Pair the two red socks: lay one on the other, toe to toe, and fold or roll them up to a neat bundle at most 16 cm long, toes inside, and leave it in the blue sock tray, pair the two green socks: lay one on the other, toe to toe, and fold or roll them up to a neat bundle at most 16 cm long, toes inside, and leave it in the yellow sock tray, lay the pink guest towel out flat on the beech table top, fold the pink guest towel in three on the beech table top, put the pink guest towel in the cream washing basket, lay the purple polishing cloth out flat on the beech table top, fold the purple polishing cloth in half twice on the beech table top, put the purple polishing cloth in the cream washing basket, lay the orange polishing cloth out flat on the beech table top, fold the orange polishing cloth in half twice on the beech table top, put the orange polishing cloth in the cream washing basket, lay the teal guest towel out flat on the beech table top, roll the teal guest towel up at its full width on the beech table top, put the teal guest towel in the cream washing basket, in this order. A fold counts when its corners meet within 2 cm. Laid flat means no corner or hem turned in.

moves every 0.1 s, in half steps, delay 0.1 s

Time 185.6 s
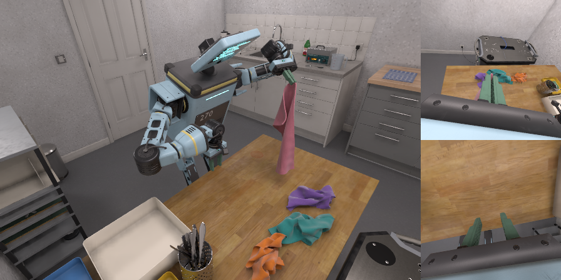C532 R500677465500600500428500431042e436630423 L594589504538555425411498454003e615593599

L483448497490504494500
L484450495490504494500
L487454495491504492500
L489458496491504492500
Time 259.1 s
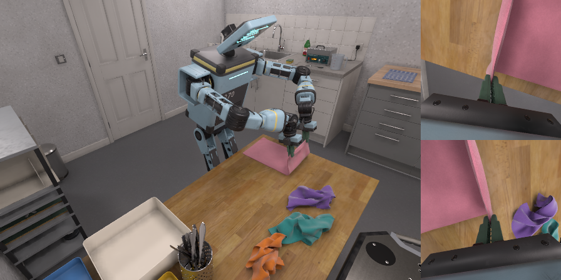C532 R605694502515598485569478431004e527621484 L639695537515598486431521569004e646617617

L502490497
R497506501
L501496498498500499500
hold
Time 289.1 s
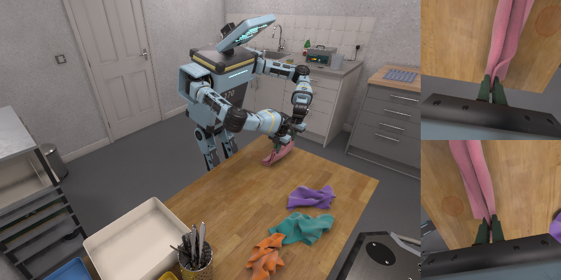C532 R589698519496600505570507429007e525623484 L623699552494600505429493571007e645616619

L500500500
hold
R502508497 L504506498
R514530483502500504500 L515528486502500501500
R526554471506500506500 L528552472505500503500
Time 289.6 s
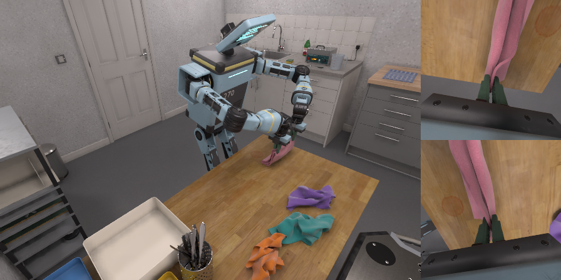C532 R590698519495600505570507429007e525623485 L623700552494600505430493571007e645616619

R532566468508500507500 L532566468508500507500
R531566470506500506500e533532542 L531566470508498507500
R526558476504500505500 L526560476504500505500
R518550480 L518550480503500502500
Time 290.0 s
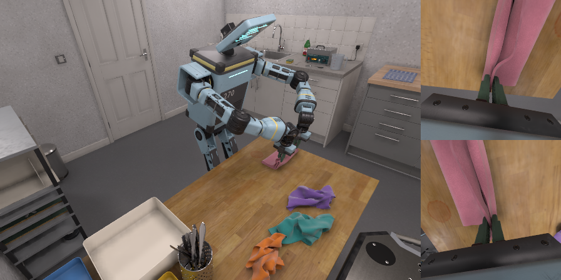C532 R596711512491599510569514429007e530630492 L629712546490599510430486570007e641624610

R511536488 L510536487
R507524492500500500509 L507524492500500500509
R506510494 L507512495
R506506494500500500511 L507504495498500499510
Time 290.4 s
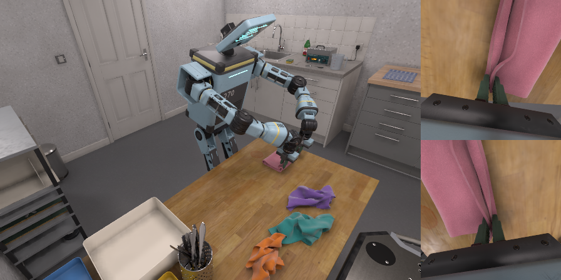C532 R599719509489599511569515430015e534634498 L632720543489599511430484569016e637630605

R507502492498500499500 L507500495
R508502493497500498510 L507502492498500496510
R509502492 L508502491
R508502493498500496508 L508502493498500496508
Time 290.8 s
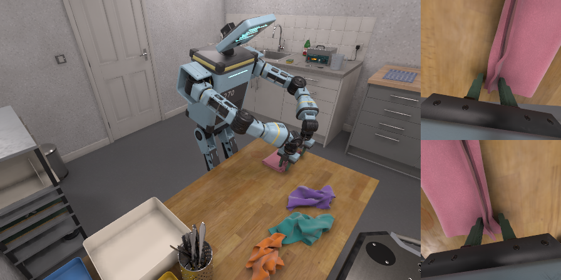C532 R600719508490599510569515429033e535635500 L634720542489599510430485570033e636630604

R508500493496498495500 L508500493495500497500
R507498492496498495500 L507500495495500497500
R508496491496500495500 L509496492494500494500
R509492489494502494496 L511492488495500493496e505486499
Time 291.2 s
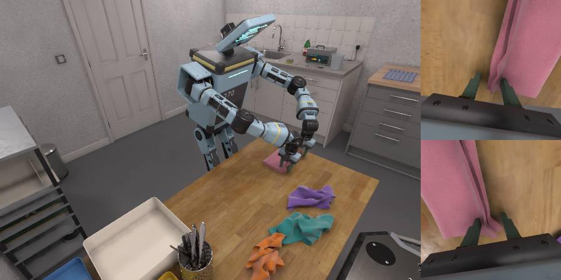C532 R602719507493599507570510430044e535634500 L635720540492599507429489570044e636630605

R513490485492500493500 L514488483494500494500
R519490479492500493500 L518488480492500493500
R524492475492500493500 L526490476492500493500
R527494474494500494500 L528494475494500494500
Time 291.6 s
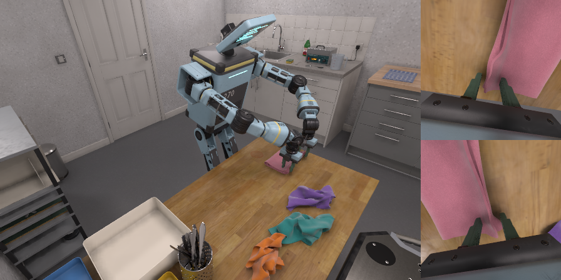C532 R605717503497600503570504429040e535633498 L638718537497600503429496570040e637628604

R525492477 L523494476
R521488484499502497505 L517488482499498497505
R508484493498514499500 L508484493499486497500
R497482501500526500500e495484488 L501482503500474500500
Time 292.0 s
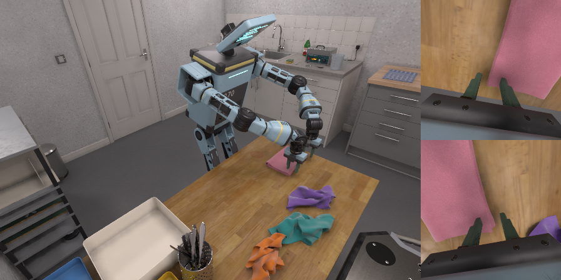C532 R609716499500600500570500429040e538632502 L643717533499600500429500570040e636627601

R491480504500532500500 L494480510500468500500
R488476505500532500500 L493476512500468500500
R484476507500532500500 L491474516500468500500
R483472509500532500503 L491472516500468500503e516478521
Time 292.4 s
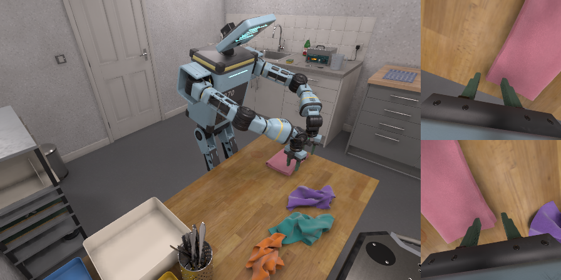C532 R608711499500600500553500415045e536629498 L643712534500600500415500553045e638625604

R481472510500532500500 L492472518500468500500
R478476510500532500504 L491476523501468503500
R477478508502532501500 L492478526501468503500
R475478507502532501500 L492480526500468500505
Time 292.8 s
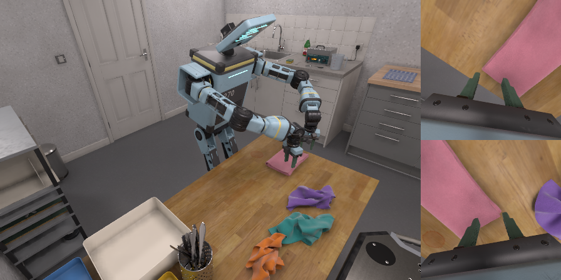C532 R604705501500600499531499405050e532626491 L641706538500600500405500531048e641621609

R475482507500532500500 L493484524500468500500
R474488506500532500505e481486480 L495488525500468500500
R478492506502532501500 L495490520500470500500
R484492504502528501500 L497492517500472500500
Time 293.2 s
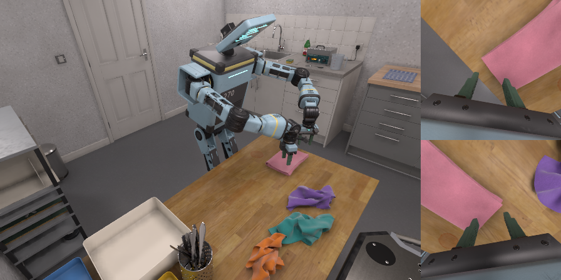C532 R599702503500600499508499400055e527624486 L639702543500600500400500508053e644619615

R492498502500516500500 L498498511502482501500e504494505
L500500504502494501505
R500500500
L500500500500500500497
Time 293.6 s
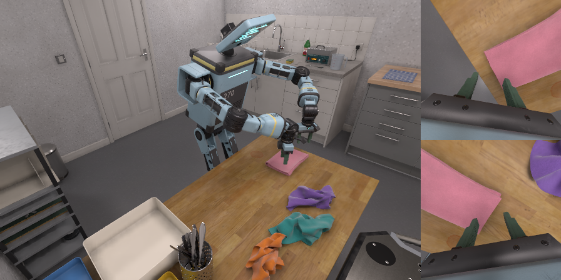C532 R597701503500600500494500400055e525623485 L639701546500600500400500494058e645618617

hold
hold
R499504506502514501505 L493506500499488502500
R497510512504528500504 L484510500498474503504
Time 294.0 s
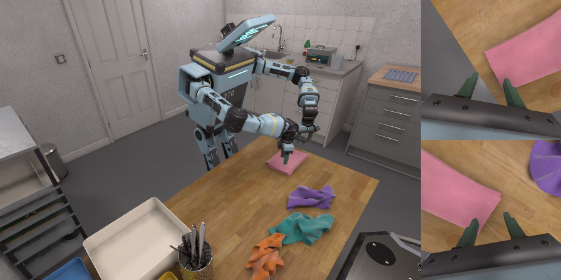C532 R597701503500600500495500400055e525623485 L639701546500600500400500494055e645618617

R496514519505534499500 L478514501497468505500
R495516520504532498500 L480518502497468505503
R493522519504532498500 L480524502500468504500
R494528518504532498504 L480528502500468504500
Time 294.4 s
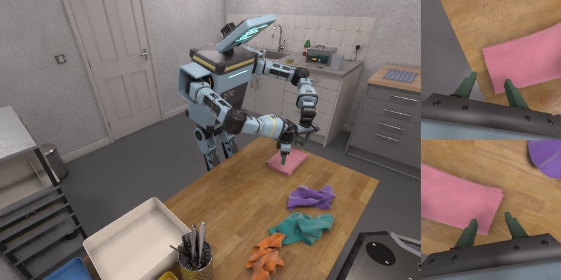C532 R596703506501600502475502403059e524626485 L635704546497600498403497476061e644621618

R496530514504532498500 L481528501497468505500
R497530512505532499503e495516504 L483530502497466505504e495514504
R499530509505532499500 L488528500498466503500
R499530506504532498500 L493528500498468503500
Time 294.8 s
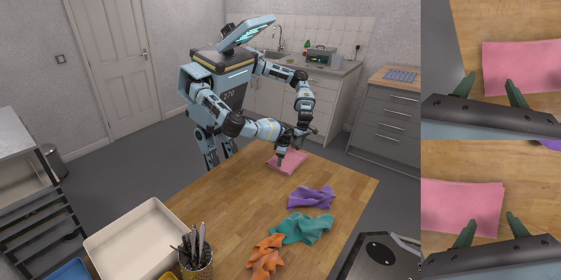C532 R595709510504600505450506413066e523630486 L631710546494600496414493450065e643625618

R498526503504532498500 L496526500497468505500
R500518500504530498500 L500520500497470505500
R501510498504520498500 L500512500499482502500
R500504500501508498505 L500504500500494500505
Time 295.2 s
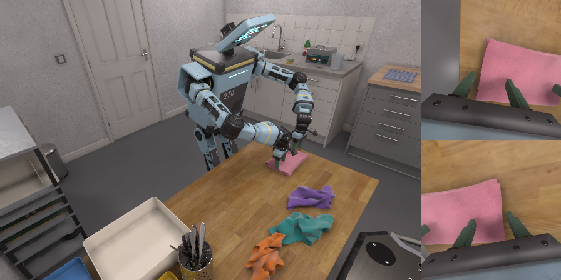C532 R595715511507600507432509428066e522634487 L630716546492599493428489431065e642628619

R500500500500500500500
L500500500500500500497
R500500500500500500497
R500500500
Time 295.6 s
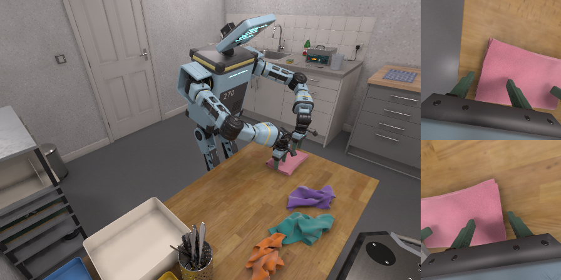C532 R595715510507599507429510430071e521635487 L630716546493599493430489429070e642629619

hold
hold
R502506501 L500506500
R502512501 L500514500
R500518500 L500518500
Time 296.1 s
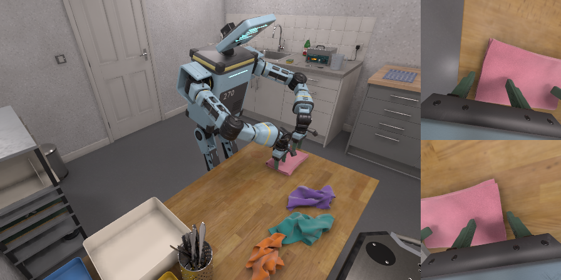C532 R595715511507599507429510430068e521635487 L630717546493599492430489429067e642629619

R500518500 L500516500
R500518500 L500514500
R500516500500500500493 L500514500500500500493
R502510504 L499510497499500502500
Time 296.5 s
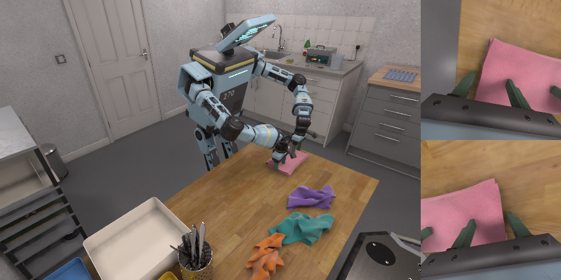C532 R595719511507599507429510430068e522637488 L630720546493599492430489429067e641631619

R506504506501500498493 L496504495499500502493
R506502506 L494502494497500501500
R504502505503500499490 L496502495496500502490
R505500507504500498490 L494502494498500503490
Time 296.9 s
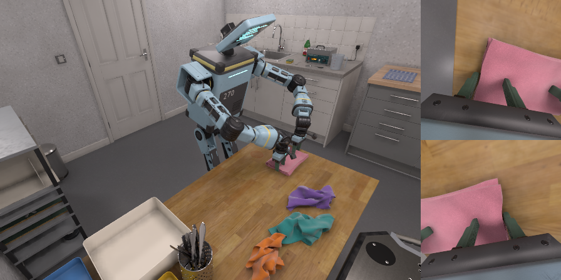C532 R596720511508599508429511430055e522638489 L629721545492599491430488429054e641632618

R502502504502500497503 L497504498499500502503
R502502504 L497502498
hold
L498502499
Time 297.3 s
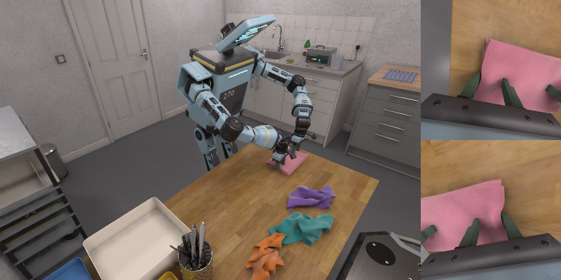C532 R597720513510599510429514431048e522638489 L628721545490599490430486430047e641632619

hold
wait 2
R503502502503500499490 L498502496498500503490
R504504505504500498490 L496502495497500505490
R506504506505500496490 L494504494495500504490
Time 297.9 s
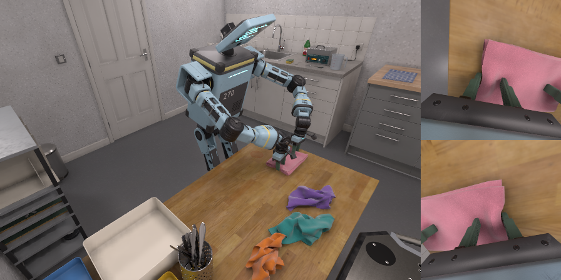C532 R597720513511599511430515431041e522639489 L627721544488599489431484430038e640633619

R505504503505500496490 L494502494495500504490
R504502505506500494500 L494502494494500506492
R503502502507500492490e491500492 L496504495493500508490
R504502505509500492490 L496504495491500508500
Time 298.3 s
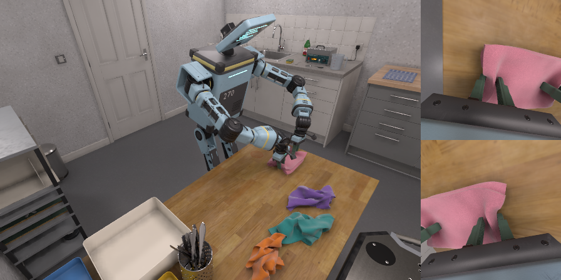C532 R599720514515598515431521431023e520640489 L626721543484598485431478431019e640633620

R503504502510500490490 L495504497490500510491e502504513
R505504503512500486490 L492504493488500514500
R504506505515500486497 L494504494487500515493
R502506504510500490500 L498504496490500510493
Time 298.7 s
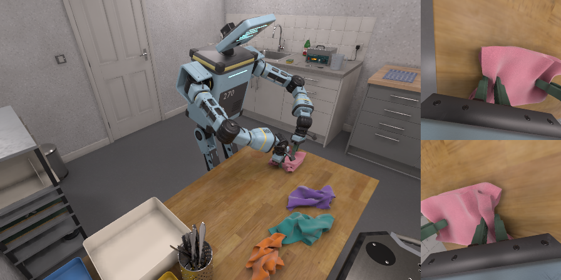C532 R600720515523594523433533433016e517641487 L625721542476594476434467433012e641634623

R502506501505500496496 L498504499
L498504499
R500504500500500500490 L498504499500500500494
hold
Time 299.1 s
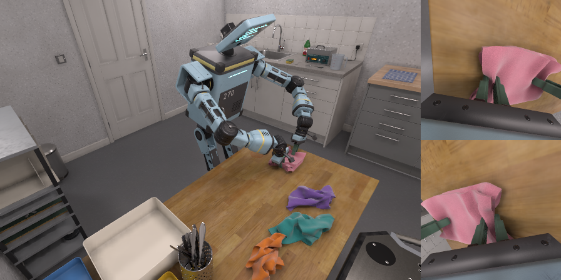C532 R600720515527593526434538435014e514642487 L625721541474593473435462434010e640636625

R498508499499500502493
R500508500499500502493
R500508500499500502493
hold
hold
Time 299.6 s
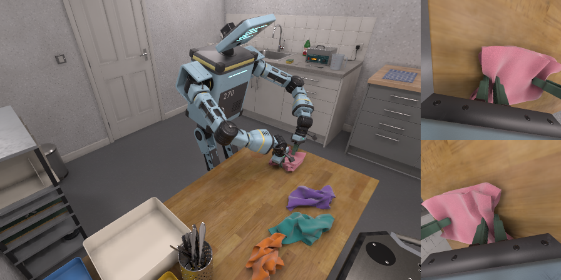C532 R600720515527593526434537435013e515642487 L625721541474593473435462435010e640636625

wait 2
R498500499 L498496499
R499490502 L498488499502500501500
R501482503 L498478499
R502478501 L498472499
R502472501 L499468497
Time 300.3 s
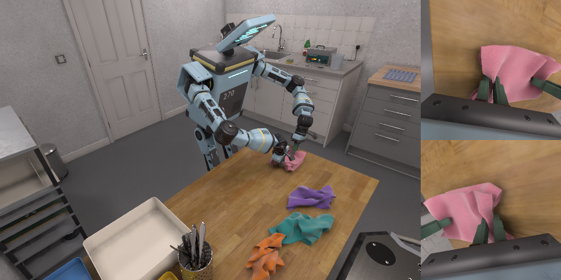C532 R600718516527593526434537434012e515641486 L624719541473593473435462434010e641635625

R503468502 L498468496
R502468501 L497470498
R499472502 L498472499
R500474500 L500476500
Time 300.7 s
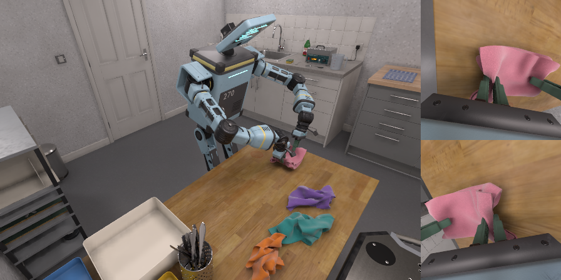C532 R601711516526593526434537434012e514638484 L624712541473593473435462434009e642632626

R500480500502500501500 L498484499
R500488500 L498492499
hold
hold
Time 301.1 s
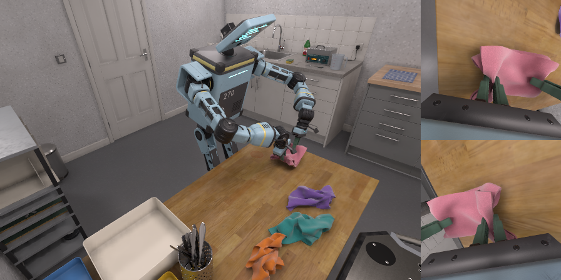C532 R601707516526593526434537435012e514637483 L624708540473593473435462434009e643630627

hold
hold
hold
hold
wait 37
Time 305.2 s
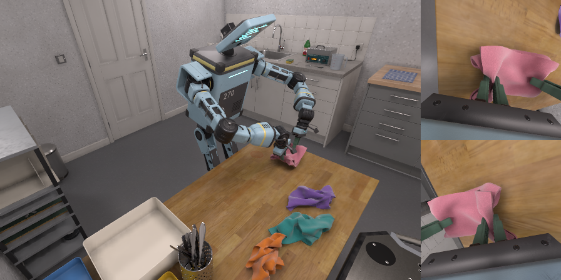C532 R601707516526593526434537435012e514637483 L624708540473593473435462434009e643630627

hold
hold
hold
R505494503 L504494505
R509488508e512488500 L508488509e507486508
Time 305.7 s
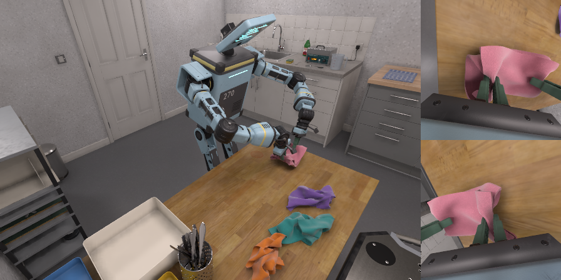C532 R601707516526593526434537435012e514637483 L624708541473593473435462434009e643630627

R514486512 L515486513
R517488519 L518488517
R520492521 L520490521
R523492520 L522492522
